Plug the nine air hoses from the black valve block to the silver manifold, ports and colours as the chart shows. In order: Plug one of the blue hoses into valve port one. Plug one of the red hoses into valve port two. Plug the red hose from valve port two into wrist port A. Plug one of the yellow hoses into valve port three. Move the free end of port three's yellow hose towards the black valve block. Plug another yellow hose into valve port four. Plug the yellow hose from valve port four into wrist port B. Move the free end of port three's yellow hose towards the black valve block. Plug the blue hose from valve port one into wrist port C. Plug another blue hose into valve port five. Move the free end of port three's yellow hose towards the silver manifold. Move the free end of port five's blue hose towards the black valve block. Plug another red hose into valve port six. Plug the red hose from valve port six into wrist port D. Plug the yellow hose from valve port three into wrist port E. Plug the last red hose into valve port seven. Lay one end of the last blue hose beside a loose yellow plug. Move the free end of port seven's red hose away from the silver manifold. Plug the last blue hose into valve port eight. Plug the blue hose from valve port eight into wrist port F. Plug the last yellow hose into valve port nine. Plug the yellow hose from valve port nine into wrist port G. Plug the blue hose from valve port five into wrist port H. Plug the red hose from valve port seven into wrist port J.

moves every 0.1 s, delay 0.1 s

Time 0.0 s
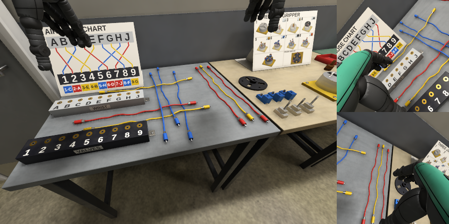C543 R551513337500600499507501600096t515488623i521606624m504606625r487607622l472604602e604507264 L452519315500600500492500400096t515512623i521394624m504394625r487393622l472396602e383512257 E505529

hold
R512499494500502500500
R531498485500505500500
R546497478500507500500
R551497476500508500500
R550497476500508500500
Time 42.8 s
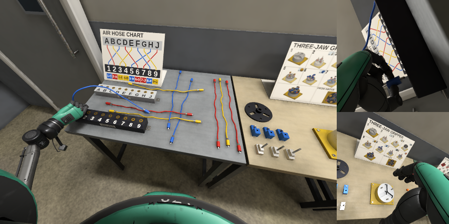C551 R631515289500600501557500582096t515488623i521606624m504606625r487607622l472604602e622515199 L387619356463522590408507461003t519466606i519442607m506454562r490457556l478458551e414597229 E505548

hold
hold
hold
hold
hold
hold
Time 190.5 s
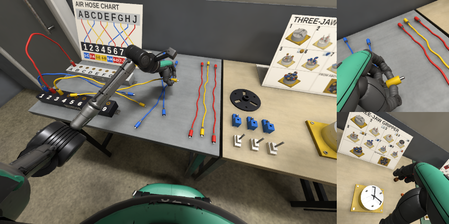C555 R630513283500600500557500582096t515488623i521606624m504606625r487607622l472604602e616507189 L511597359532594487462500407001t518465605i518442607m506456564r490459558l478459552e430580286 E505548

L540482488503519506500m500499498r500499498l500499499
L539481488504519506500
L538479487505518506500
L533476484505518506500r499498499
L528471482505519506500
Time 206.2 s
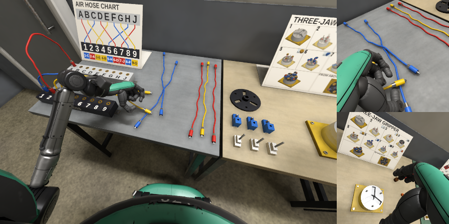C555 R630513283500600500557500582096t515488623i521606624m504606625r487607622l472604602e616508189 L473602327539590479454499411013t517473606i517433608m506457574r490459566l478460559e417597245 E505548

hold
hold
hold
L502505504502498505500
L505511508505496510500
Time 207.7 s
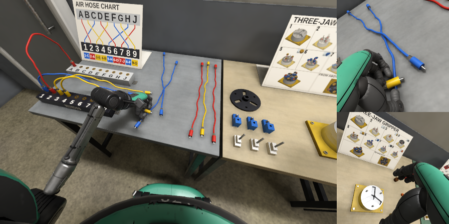C555 R630513283500600500557500582096t515488623i521606624m504606625r487607622l472604602e616508189 L476618332520598492464500407013t517473606i517433608m506457574r490459566l478460559e419598244 E505548

hold
hold
Lt500496500i500505500
L500499500500500501500
Lt500496500i500505500
Lt500497500i500505500
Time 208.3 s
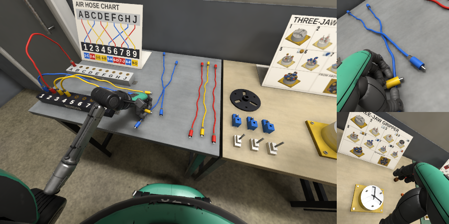C555 R630513283500600500557500582096t515488623i521606624m504606625r487607622l472604602e616508189 L476617332519598492464499407008t517470606i518438608m507457574r490459566l478460559e419598244 E505548

Li500505500
Lt500498500i500505500
Lt500499500i500501499
Lt501493496i502508495m500500498r500500498l501500499
Lt502484491i503515490m500500497r500500497l501500498
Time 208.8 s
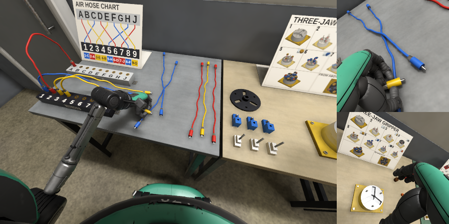C555 R630513283500600500557500582096t515488623i521606624m504606625r487607622l472604602e616508189 L476617332519598492464499407003t517467606i518441607m507457574r490459566l478460559e419598244 E505548

Lt503479487i504520486m500500497
L500492500m500500497r500500497l501500497
L500478500t503478487i503521486m500500497r500500497
L500474500i504521486m500500497l501500498
L500484500m500500497r500500497l500500498
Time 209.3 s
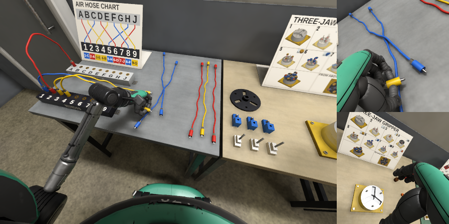C555 R630513283500600500557500582096t515488623i521606624m504606625r487607622l472604602e616507189 L476611332519598492465500407001t517466606i519442608m507457569r490460562l479460555e419597246 E505548

Lm500500497l500500498
hold
Lm500500497r500499497l500499498
L500498500
L500488500502501503500
L499474500503502506500m500499498r500499498l500499499e501497515
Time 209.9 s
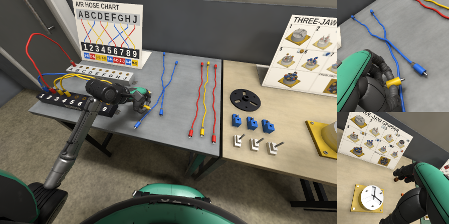C555 R630513283500600500557500582096t515488623i521606624m504606625r487607622l472604602e616507189 L476609332518598493464500407001t517465606i518442608m507456564r490459557l478459552e419597248 E505548

L496456501504503509500
L491444502504503512500
L480441507505503514500r500498499
L468449513506502514500
L457464523506503514500
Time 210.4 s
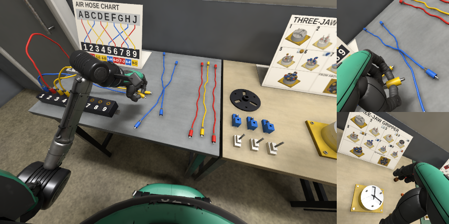C555 R630513283500600500557500582096t515488623i521606624m504606625r487607622l472604602e615507189 L468584335498600501460500408001t517465606i518442608m507455563r490457556l478458551e416590265 E505548

L451478532506503515500
L448489538507503515500
L449495540508502515500
L449498540508502516500
L449499540508503516500
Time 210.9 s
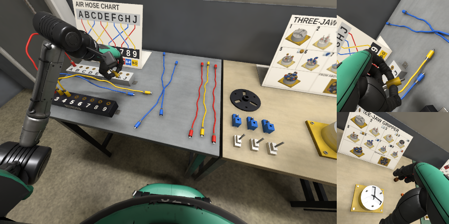C555 R630513283500600500557500582096t515488623i521606624m504606625r487607622l472604602e616508189 L444578352475596512456500410001t517465606i518442608m507455563r490457556l478458551e405579270 E505548

L449500540509503516500
L449501541510503516500
L450500541510502516500
L450500541510502517500
L450501541510502517500
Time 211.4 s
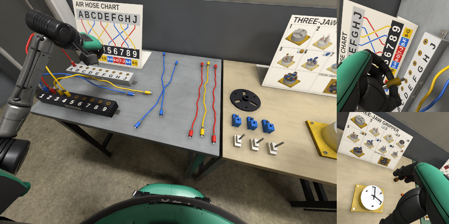C555 R630513283500600500557500582096t515488623i521606624m504606625r487607622l472604602e616508189 L418577373451583526452499412001t517465606i518442608m507455563r490457556l478458551e399572272 E505548

L449503541511503517500
L449506540511503517500
L449509539511503517500
L451515538511502517500
L454520535511502516500
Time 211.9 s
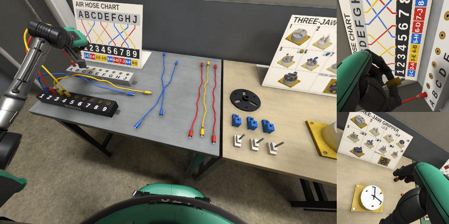C555 R630513283500600500557500582096t515488623i521606624m504606625r487607622l472604602e616508189 L391578393431560540449499414001t517465606i518442608m507455563r490457556l478458551e398568275 E505548

L462520528508502512500
L471515520505502507500
L484507511
L495503504
hold
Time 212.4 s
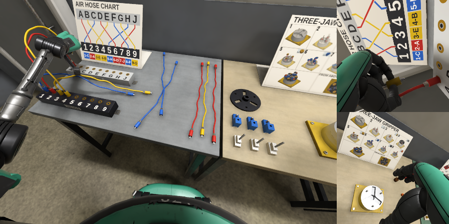C555 R630513283500600500557500582096t515488623i521606624m504606625r487607622l472604602e616507189 L375584404424546547447500415001t517465606i518442608m507455563r490457556l478458551e401567279 E505548

hold
hold
hold
hold
L501501500
hold
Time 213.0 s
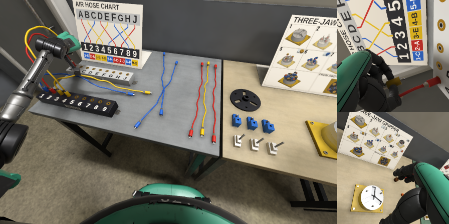C555 R630513283500600500557500582096t515488623i521606624m504606625r487607622l472604602e616508189 L375585404424546547447500415001t517465606i518442608m507455563r490457556l478458551e401567278 E505548

hold
hold
L500518501504500504500
L500534501508500507500
L501540500508500508500
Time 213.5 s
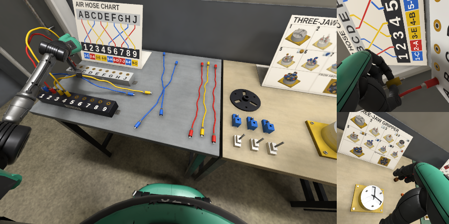C555 R630513283500600500557500582096t515488623i521606624m504606625r487607622l472604602e616508189 L375591405422540549447501415001t517465606i518442608m507455563r490457556l478458551e403571278 E505548

L500529500506500506500
L501521500
L501516499
L501510499501500501500
L500508499
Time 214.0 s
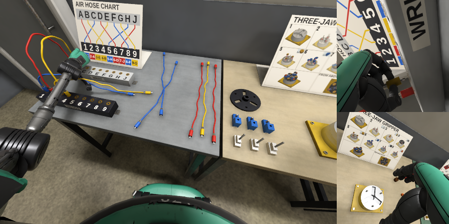C555 R630513283500600500557500582096t515488623i521606624m504606625r487607622l472604602e616508189 L376602405421533551447503415001t518465606i518442608m507455563r490457556l478458551e409577277 E505548

L500506500
L500505500
L500505500
hold
hold
